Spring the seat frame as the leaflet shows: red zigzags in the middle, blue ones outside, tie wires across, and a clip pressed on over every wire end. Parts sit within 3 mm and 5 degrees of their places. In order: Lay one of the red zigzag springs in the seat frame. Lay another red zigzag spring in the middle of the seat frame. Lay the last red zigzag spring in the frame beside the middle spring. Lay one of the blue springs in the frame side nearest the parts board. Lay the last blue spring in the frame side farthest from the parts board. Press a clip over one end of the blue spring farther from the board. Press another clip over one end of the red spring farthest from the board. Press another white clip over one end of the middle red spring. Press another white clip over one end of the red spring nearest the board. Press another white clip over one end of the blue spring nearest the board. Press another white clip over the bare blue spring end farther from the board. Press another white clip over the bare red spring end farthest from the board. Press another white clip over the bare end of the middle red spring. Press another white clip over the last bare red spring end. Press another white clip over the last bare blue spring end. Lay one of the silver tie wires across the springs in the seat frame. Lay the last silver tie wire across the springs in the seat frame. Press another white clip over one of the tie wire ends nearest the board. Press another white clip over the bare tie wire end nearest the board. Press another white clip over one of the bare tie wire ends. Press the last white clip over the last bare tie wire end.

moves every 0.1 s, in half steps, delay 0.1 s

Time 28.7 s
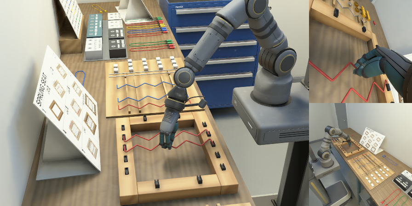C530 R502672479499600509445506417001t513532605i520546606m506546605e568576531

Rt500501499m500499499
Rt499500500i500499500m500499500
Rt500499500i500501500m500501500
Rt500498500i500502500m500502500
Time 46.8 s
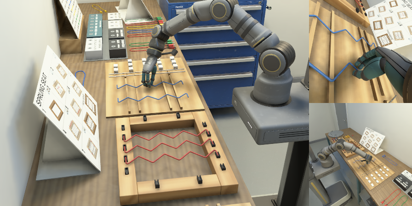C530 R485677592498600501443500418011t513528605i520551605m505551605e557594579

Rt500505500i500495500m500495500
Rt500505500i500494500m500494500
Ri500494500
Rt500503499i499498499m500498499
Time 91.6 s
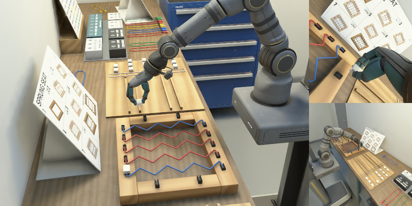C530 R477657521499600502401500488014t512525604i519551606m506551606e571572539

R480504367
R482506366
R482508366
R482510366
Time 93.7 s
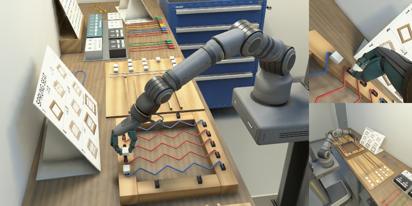C530 R469665465499600502401499488013t513525604i519551606m506551606e561596508

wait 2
R501502502501500502500
R500506500
R501510497500498504500
R499510498
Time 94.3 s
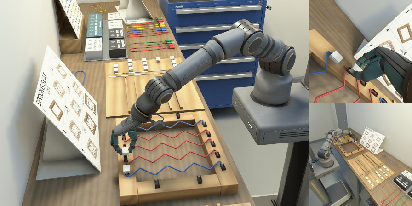C530 R469666465498600502401499488013t513525604i519551606m506551606e561596508

R500512500
R501510502499500503500
R501512502
R499510503
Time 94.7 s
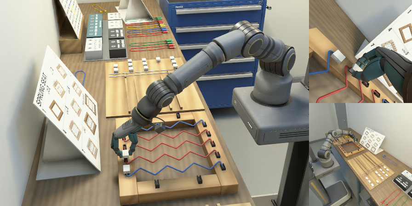C530 R469668465497600502401497487013t513525604i519551606m506551606e561597507

R499510503
R499510503
R501510502
R501510502
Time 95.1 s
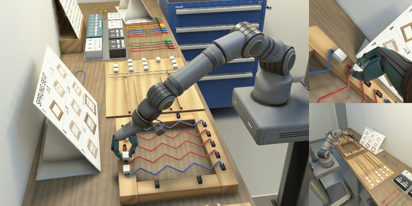C530 R469670465496600502401496487013t513525604i519551606m506551606e561597506

R501508502
R501508502
hold
hold
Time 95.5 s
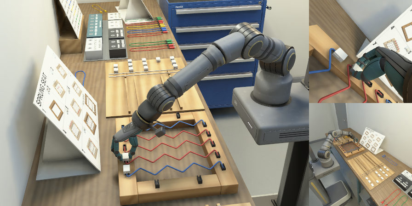C530 R469671465496600502401496487013t513525604i519551606m506551606e561598506

R501498502t501514495i499492497m499492496
R500490504t500506499i500497499m500497499
R501482515t500499500i500501500m500501500
R503472532t500499500
R505466563t500498500i499501500m500501500
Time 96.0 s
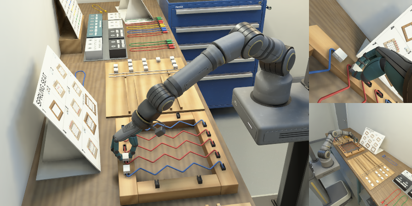C530 R469670465496600502401496487016t513524604i520553606m506553606e561597506

R505468587t500497500i499501500m500501500
R505474609t500494500i500507499m500507499
R507478626t500494500i501508499m500508499
R508482637t500496500
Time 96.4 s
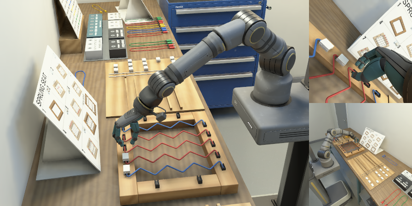C530 R470665478496600502401496487021t513522604i519555606m506555606e563588513

R510486640501500497500
R508488641
R510492640
R509492639
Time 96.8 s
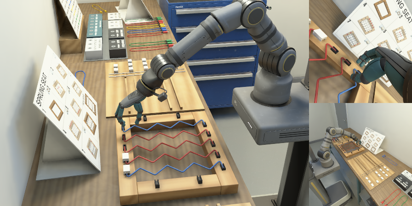C530 R471662502496600502401497487031t513518604i520561605m506561605e565579526

R509494639
R510494640
R510496640501500497500
R510496640
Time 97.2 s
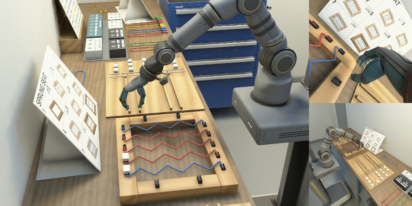C530 R473661526497600502401497487031t513518604i520561605m506561605e566575541

R507498640
R508500641499500498500
R508502641
R508504641499500498500
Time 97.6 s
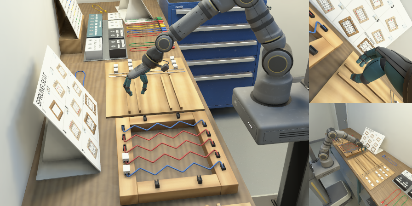C530 R475661549498600502401498487031t513518604i520561605m506561605e568574555

R508506641
R506504642
R508504641
R509506639
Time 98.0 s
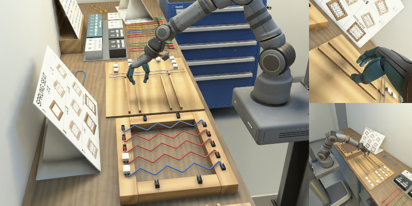C530 R476662574498600502401499486031t513518604i520561605m506561605e569577568

R511508638
R510508640501500497500
R510510640
R509514639
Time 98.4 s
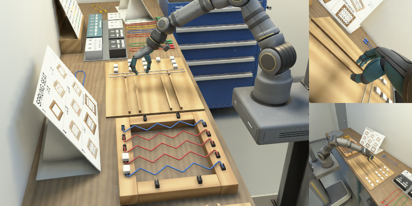C530 R477663598499600502401499486031t513518604i520561605m506561605e570583580

R509518634
R507522626
R507524613
R506530593
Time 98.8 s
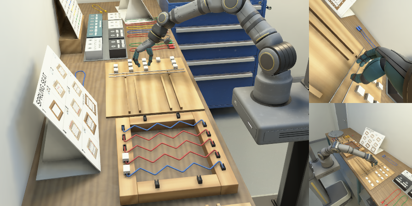C530 R479666622500600502401500486031t513518604i520561605m506561605e568593590

R505532572
R503530546
R501524524
R500514509
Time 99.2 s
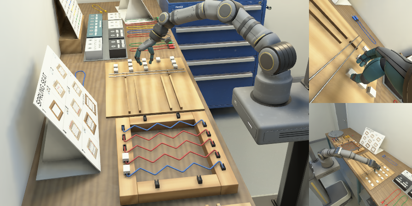C530 R480671635500600502401500486031t513518604i520561605m506561605e566604595

R499506503
hold
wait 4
R498500496
hold
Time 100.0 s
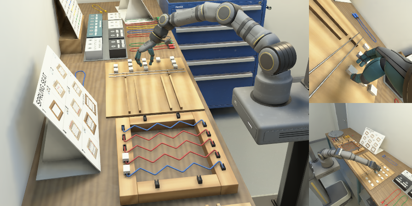C530 R480673637500600502401500486031t513518604i520561605m506561605e565606596

hold
hold
R502502499
R502506499
R502512499500502500500
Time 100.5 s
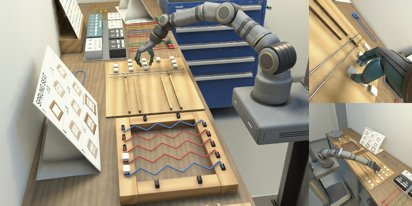C530 R480673636500600502401500486031t513518604i520561605m506561605e565605596

R502518499
R500520500
R500518500
R500512500
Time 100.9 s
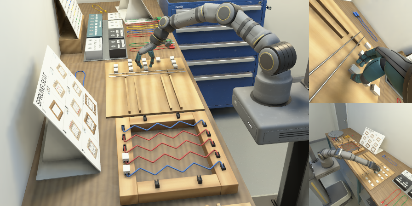C530 R480676636500600502401500487031t513518604i520561605m506561605e566606596

hold
R499504498498500501500
R499502498
hold
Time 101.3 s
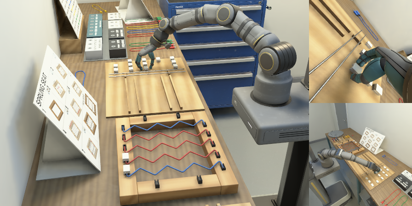C530 R480677636499600502401500487031t513518604i520561605m506561605e565607597

hold
hold
Rt500505500i500496500m500495500
hold
Ri500496500
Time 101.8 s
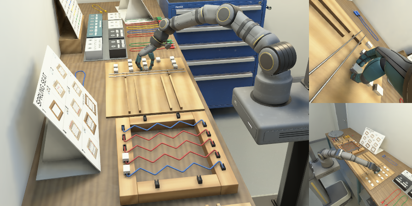C530 R480678636499600501401499487028t513519604i520560605m506559605e566607597

Rt500504500i500496500m500495500
Rt500503500i500496500m500495500
Rt500503500i500496500m500495500
Rt500503500i500496500m500495500
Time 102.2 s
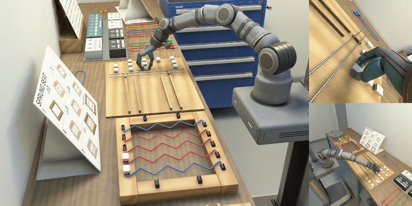C530 R480678636499600501401499487017t513524604i520554605m506553605e566607597

Rt500499500i500496500m499500500
Rt499500500i500499500m499499499
Rt500508498i499498499m499496498
R500496500t501516495i499496498m500492497
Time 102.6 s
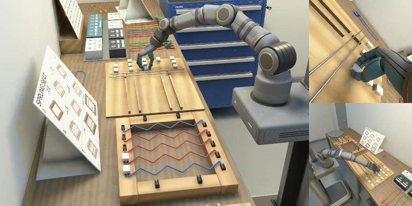C530 R480678636499600501401499487017t513523605i520553605m505552605e566607597

R500490500t502521493i499493497m500491496
R500476496t502519494i499492498m500491496
R499462489t502517494m499490496
R497450472
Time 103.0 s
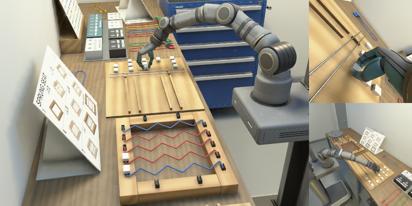C530 R480675636499600501401499487014t513526604i520553605m506552605e566606597

R495444451
R495446422
R493452396
R491460379
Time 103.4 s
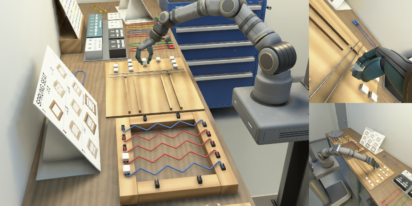C530 R479666627499600502401499487014t513526604i520553605m505552605e568597593

R490466369
R487472363
R488476360
R488482360
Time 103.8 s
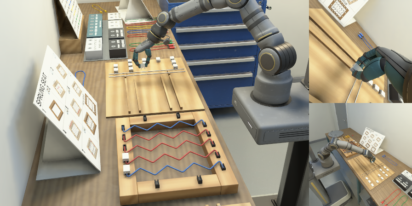C530 R478661604499600502401499487014t513526604i520553605m505552605e570585583

R488486360
R488490360
R487492359
R489492358
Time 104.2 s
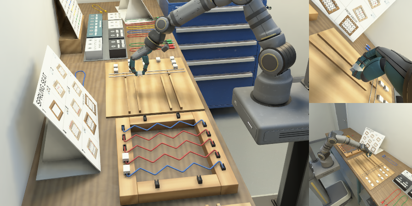C530 R476658580499600502401499487014t513526604i520553605m505552605e570578571

R490494360
R490494360
R490496360
R490498360
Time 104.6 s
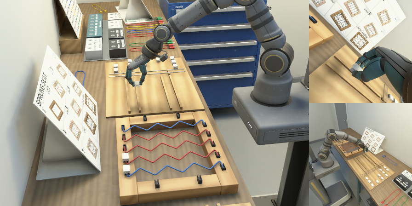C530 R474657555499600502401499487014t513526604i520553605m505552605e569574559

R488500360
R487500359t500517495i499491497
R487500359
R488502360
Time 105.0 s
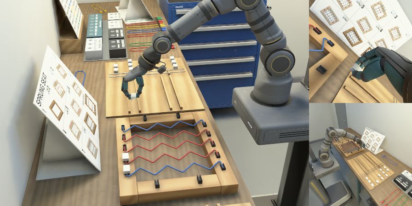C530 R472657531499600501401500487014t513526604i520552605m505551605e567574547

R488506360501500502500
R488508360
R488512360
R489514367
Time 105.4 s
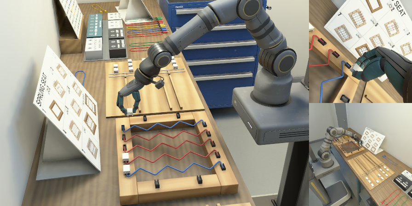C530 R470658506499600502401499487014t512525604i520552605m505551605e564577534

R491516375
R493520392
R494522411
R494522438
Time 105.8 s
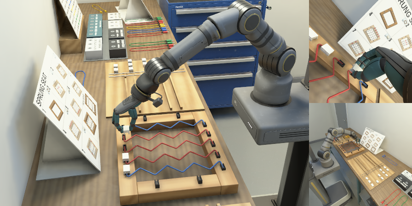C530 R468662485499600502401499487014t512525604i520552605m505551605e561584521

R495522464
R498516483
hold
hold
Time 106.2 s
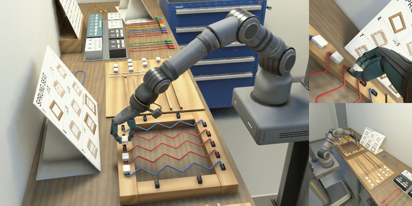C530 R468665478499600502401499487014t512525604i520552605m505551605e560589516

hold
hold
Rt502518493i498493497m500491496
hold
hold
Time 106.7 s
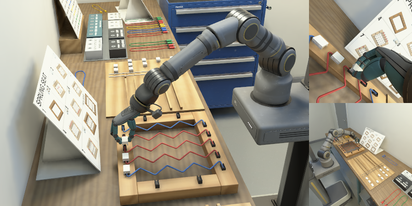C530 R468665478499600502401499487014t513525604i520552605m505551605e560590516

hold
R499500503
R500500504
hold
hold
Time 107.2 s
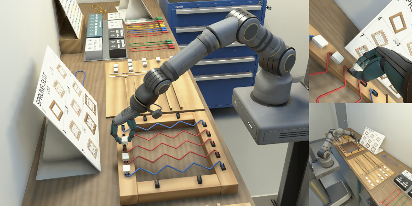C530 R468665478499600502401499487014t513526604i519552605m506552605e559590516

hold
hold
R498502501500498500500
R497506499501496502500
R497510499503494501500
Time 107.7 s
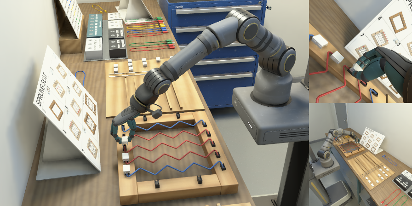C530 R468666479499600502401499487014t513526604i519552605m506552605e559589516

R500512500504492503500
R500512500504492503500
R501512502
R499512503
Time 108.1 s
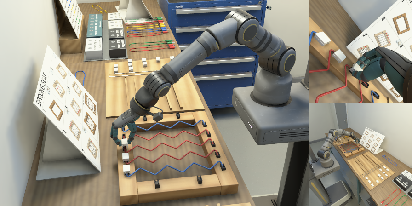C530 R468668478497600504402498482014t513526604i519552605m506552605e559590516

R499512503
R499512503
R501512502
R501510502
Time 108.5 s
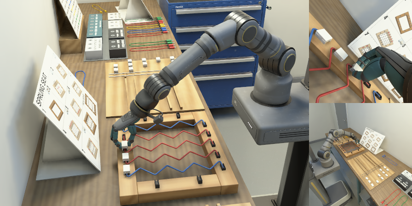C530 R467670478497600504402498482014t513526604i519552605m506552605e558591516

R501510502
R501508502
R500510500t501517495m499490496
hold
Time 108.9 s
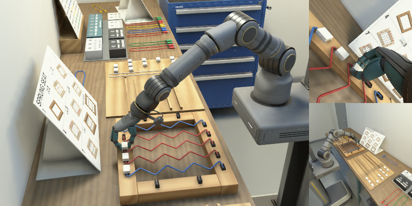C530 R467671478496600504402497482014t513526604i519553605m506552605e558592515

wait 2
R501500502t501509497i500496499m500495498
R502492504t500500499i500500501m501500500
R500478513t500499500i500501500m500501500
R498466528t500498500i500501500m500501500
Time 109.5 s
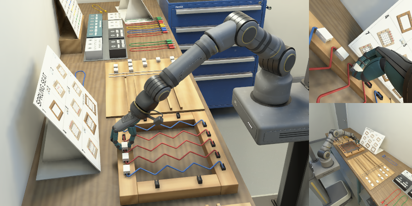C530 R468671478497600504402498482016t513525604i520554605m506553606e558592515

R493460553t500498500i500502499m499501499
R489466577t500497500i500503500m500502500
R485476604t500494500i500506500m500508500
R483484623
